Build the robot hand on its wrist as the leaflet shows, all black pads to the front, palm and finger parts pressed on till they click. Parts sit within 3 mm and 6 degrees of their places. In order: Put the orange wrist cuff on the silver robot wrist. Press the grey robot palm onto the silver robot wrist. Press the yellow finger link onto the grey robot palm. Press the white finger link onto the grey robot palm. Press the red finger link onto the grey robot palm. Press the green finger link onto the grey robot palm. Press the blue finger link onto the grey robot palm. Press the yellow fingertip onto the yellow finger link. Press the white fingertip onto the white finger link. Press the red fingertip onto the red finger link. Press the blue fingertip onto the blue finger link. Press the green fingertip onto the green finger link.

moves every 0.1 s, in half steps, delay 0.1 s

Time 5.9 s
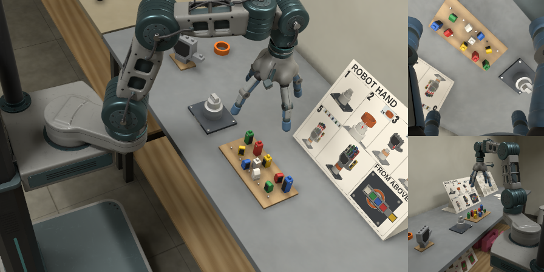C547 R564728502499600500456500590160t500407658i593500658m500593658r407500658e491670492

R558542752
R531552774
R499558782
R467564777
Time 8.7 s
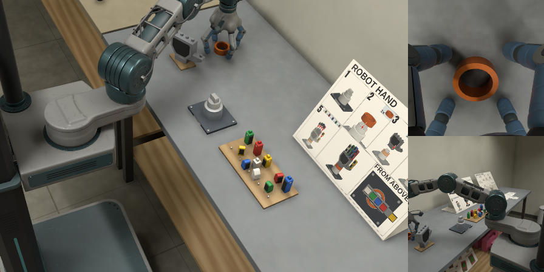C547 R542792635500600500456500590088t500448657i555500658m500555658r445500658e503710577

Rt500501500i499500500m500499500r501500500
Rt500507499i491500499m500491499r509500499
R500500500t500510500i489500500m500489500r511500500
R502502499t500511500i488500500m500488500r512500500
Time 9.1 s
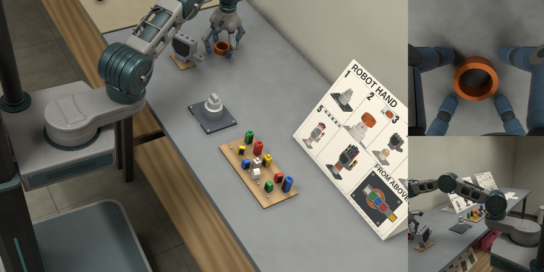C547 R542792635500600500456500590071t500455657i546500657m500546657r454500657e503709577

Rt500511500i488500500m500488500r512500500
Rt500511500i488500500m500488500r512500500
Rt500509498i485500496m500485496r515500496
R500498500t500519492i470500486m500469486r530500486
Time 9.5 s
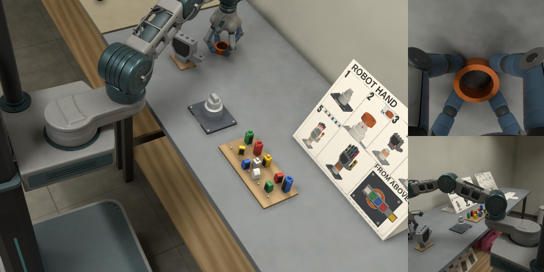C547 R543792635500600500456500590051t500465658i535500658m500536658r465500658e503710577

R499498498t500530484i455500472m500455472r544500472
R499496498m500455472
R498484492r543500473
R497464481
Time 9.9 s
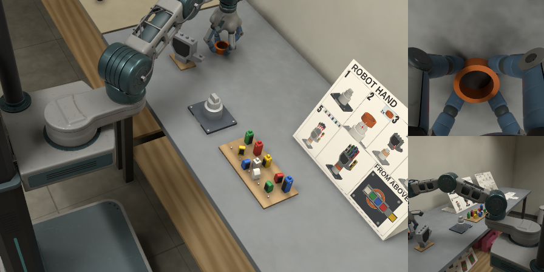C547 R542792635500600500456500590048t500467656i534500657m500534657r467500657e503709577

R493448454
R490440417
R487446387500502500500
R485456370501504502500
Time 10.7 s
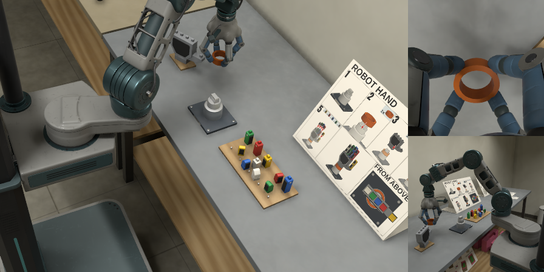C547 R538774595501600501471499596048t500467656i534500657m500534657r467500657e498681544

R487468366497550504500
R485470370499550503500
R482476378499546503500
R483482389498542501500
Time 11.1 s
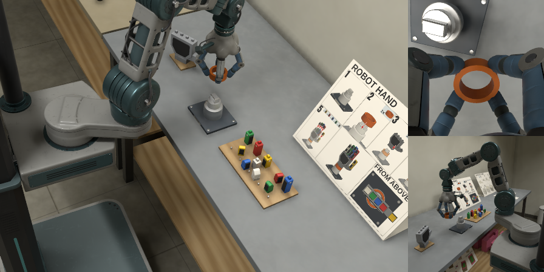C547 R535767567501600501507499600048t500467656i534500657m500534657r467500657e490672522

R489498411498532501500
R493520440499520503500
R496526468497512504500
R501516488
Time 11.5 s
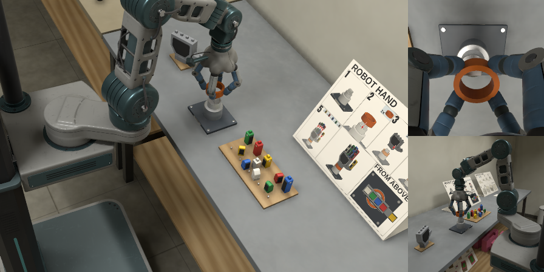C547 R533769550500600501528499596048t500467656i534500657m500534657r467500657e485669509

hold
hold
hold
R501514502
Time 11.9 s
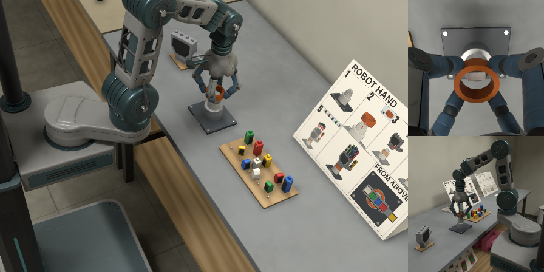C547 R533770550500600500528500596048t500467656i534500657m500534657r467500657e485669510

R504524503
R504524503
R503516501
R500516500
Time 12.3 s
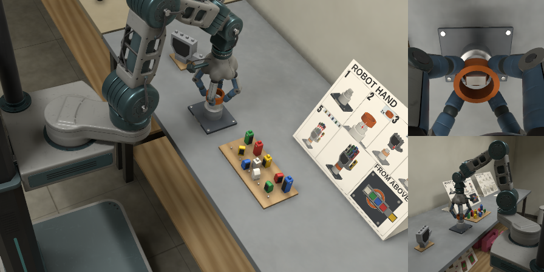C547 R534774550499600500528500596048t500467656i534500657m500534657r467500657e487669511

R500518500
R500522500t500527487i457501473m500455472r543501474
R500522500
R503518501
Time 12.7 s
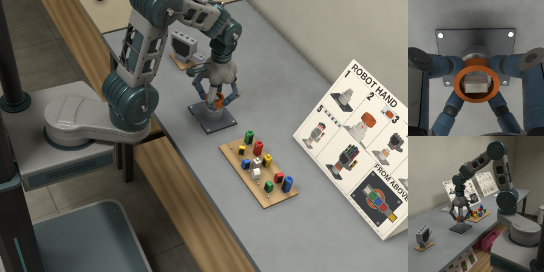C547 R534778550500600500528500596048t500467656i534500657m500534657r467500657e489670513

R503514501
R501508502
hold
hold
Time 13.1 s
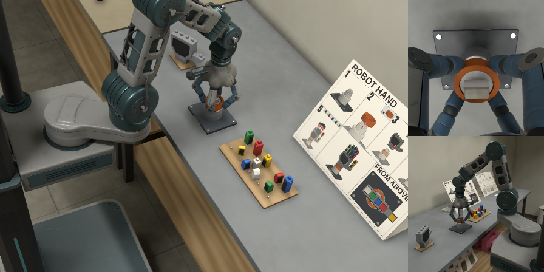C547 R534780550500600500528500596048t500467656i534500657m500534657r467500657e490671514

Rt500518492i466501484m500460477r533501485
Rt500504501i491501499m500482495r508501499
Rt500472508i537500506m500518507r463500506
Rt500457506i580500489m500551503r420500489
R500504500500500500500t500452500i578500485m500557500r422500485
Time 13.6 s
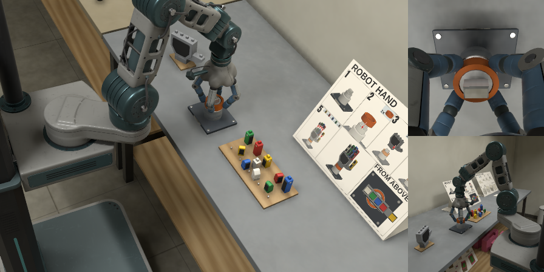C547 R534780550500600500528500596069t500452663i550500663m500540661r450500662e490671514

Rt500466494i550500481m500542494r449500481
Rt500481495i519500488m500520495r482500489
Rt500491497i509500493m500508497r489500491
Ri507500494r491500492
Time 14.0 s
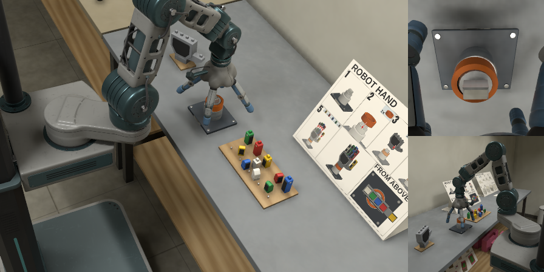C547 R534781550500600500528500596160t500410659i615500646m500590659r385500646e490671514

R500482500t500511499i507500494m500489499
R500452500
R490432524500504500500t500510499i503500497m500489499
R475430563500510500500t500511500m500489500
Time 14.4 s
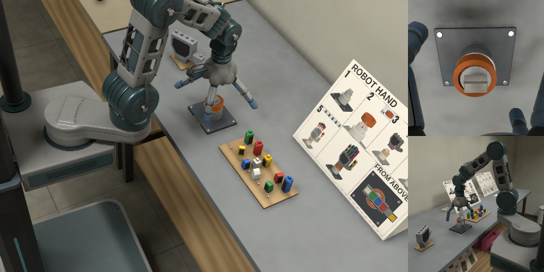C547 R534774551500600500528500596146t500418657i623500639m500583658r376500638e486669512

R461444600500514500500t500512500m500488500e486498533
R454462622498516501500t500512500m500487500e497504554
R453474628498518501500t500512500m500488500
R453480632500518500500t500512500m500488500
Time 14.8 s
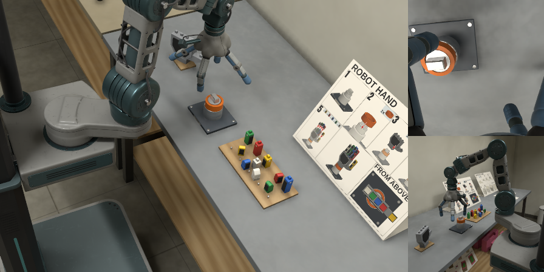C547 R527764568500600500537500593122t500430657i624500638m500571657r376500638e484669518

R452482630502518499500t500512500m500488500
R452484626503516501500t500512500m500488500
R455486615501516502500t500512500m500488500
R461486600500514500500t500512500m500488500
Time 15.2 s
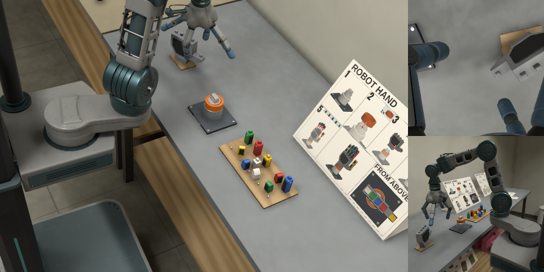C547 R516760595500600500549500587092t500445658i624500638m500557657r376500638e483671536

R470492580502512499500t500512500m500488500
R478504560502508499500t500512500m500488500
R488510536502504499500t500505500m500490500
R495506516t500504500m500495500
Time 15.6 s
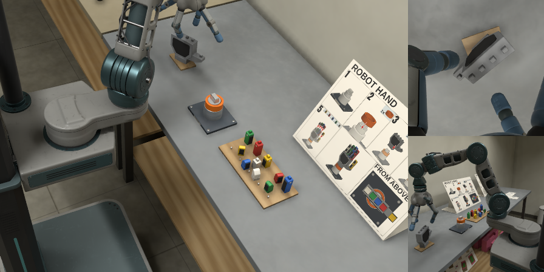C547 R509759614500600500557500582059t500462658i624500638m500541658r376500638e482675551

Rt500503499m500496499
Rt500511497i498500502m500487496r503500503
R500500500t500503499i499500500m500494498r500500501
R500504500t500497501i501500499m500502501r499500499
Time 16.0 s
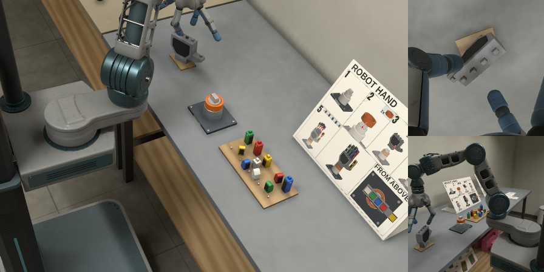C547 R509759615501600500557500582043t500470656i623500639m500531656r377500639e482675551

R500520500i501500499m500506502
R500540500501502502500
R499550498
R499550498500500500500
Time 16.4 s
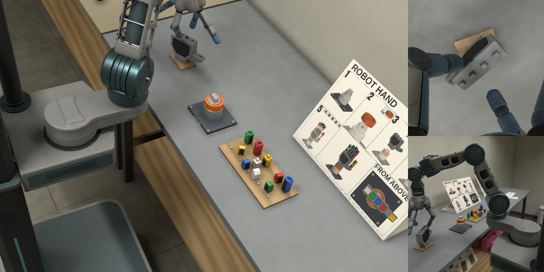C547 R509764615500600500558500582051t500465657i624500638m500535657r376500638e482675552

R497542499
R497532499
R499518498
hold
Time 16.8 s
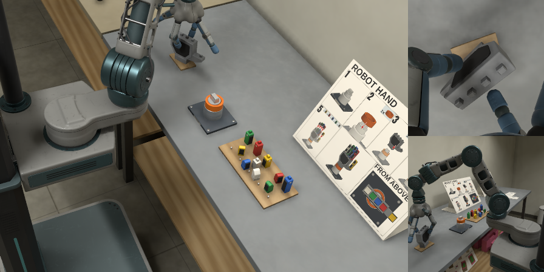C547 R508773615500600500558500582052t500464657i624500638m500535657r376500638e483677554

hold
hold
Rt500512500m500489500
R502500499
Rt500512500m500488500
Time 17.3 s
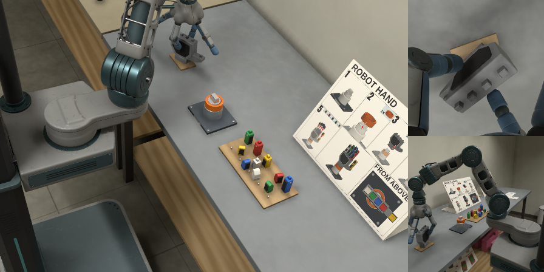C547 R508774615500600500558500582041t500471658i624500638m500531657r376500638e483677555

Rt500505500m500490500
R501498497t500501500m500499500
R503494496t500512494i497500502m500484492r502500502
R506476486500504500500t500524486i494500505m500467479r505500504
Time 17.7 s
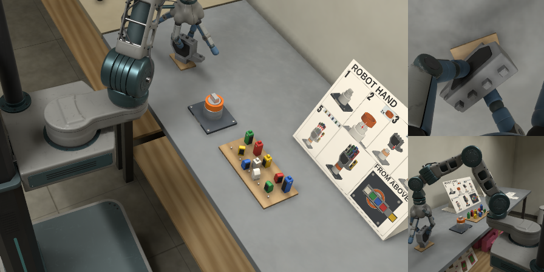C547 R508773615500600500558500582029t500476658i624500638m500524658r376500638e484677554

R513454468500510500500t500531480i493500506m500457467r507500506
R527444436500520500500i493500505r507500506
R539446409500528500500i493500505m500457467r507500505
R543452393500532500500t500529482i493500505r507500505
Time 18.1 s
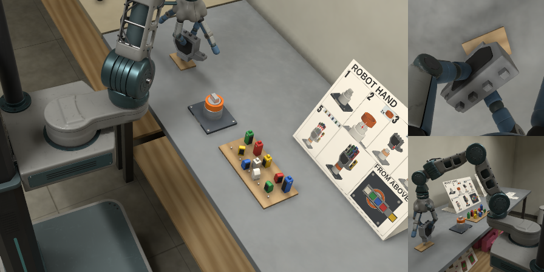C547 R511766608501600501564499577025t500479656i617500644m500523657r382500643e483674547

R541460390502534499500i493500505r507500505
R540468388501534497500i493500505r507500505
R540474383499532498500i493500504r507500505
R542474380498522501500i493500504m500456467r507500504e491492416
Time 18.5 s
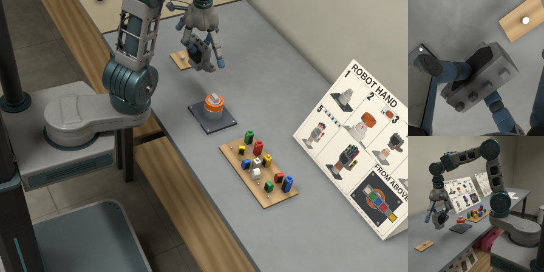C547 R522757582502600502582497557025t500479656i607500651m500523657r391500650e480668523

R545472381498512501500i493500504r503500502
R540472388i493500504r502500501
R530480404r502500501
R523496429
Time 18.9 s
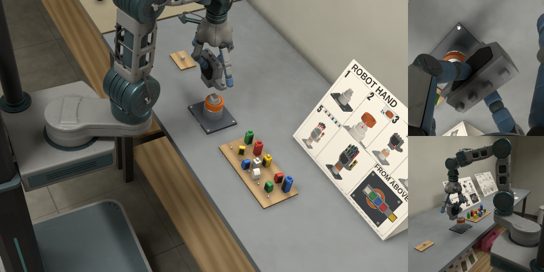C547 R530752560502600501586497550025t500479656i600500655m500523657r396500653e478668511

R520508453
R513508477
Rm500456466r501500501
hold
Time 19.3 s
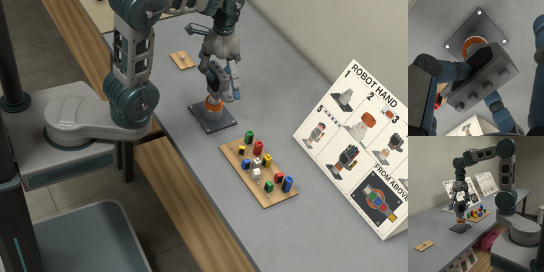C547 R534752549502600501586498550025t500479656i598500656m500523657r398500654e478668506

hold
R498500501496502497500t500528483r497500498
R498500501495502496500
R498502501495502496500
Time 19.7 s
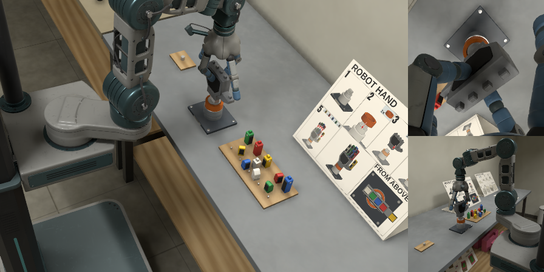C547 R534753549503600499587498550025t500479656i598500656m500523657r397500654e477668506

R498508501r501500500
R498514501
R498518501r503500501
R498518501r504500502
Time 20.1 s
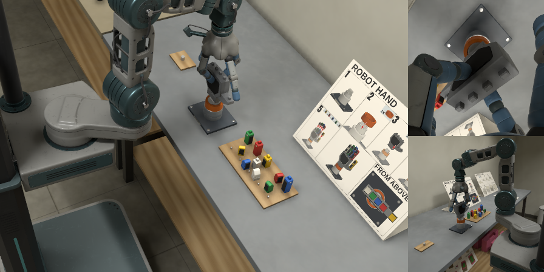C547 R533755549504600498587497549025t500479656i598500656m500523657r397500654e478668507

R500518500
R500516500r504500502
R500516500
R501514502
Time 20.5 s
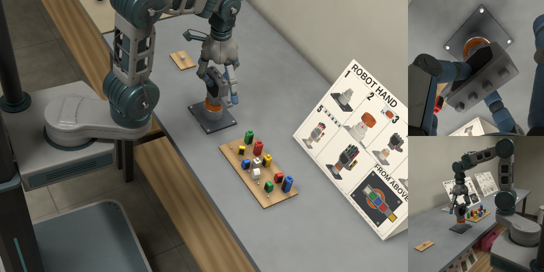C547 R533758549505600498587497549025t500479656i598500656m500523657r401500655e478668507

hold
hold
R501510502t500515493m500475486
R501504502t500501500m500501500
R501500502t500498500m500502500
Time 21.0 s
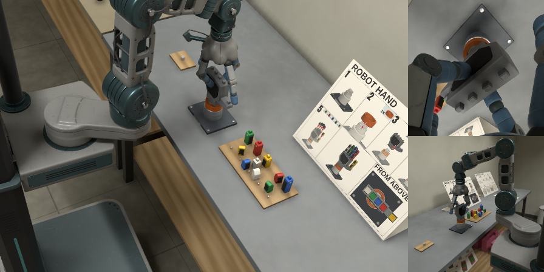C547 R533758549504600498587497549026t500478656i598500656m500523657r402500656e479668508

R503492501t500496500m500504500
R507464496t500492500i508500496m500507500r492500496
R517436484t500492500i515500491m500507500r485500491
R537434451503496501500t500493500i515500491r483500490
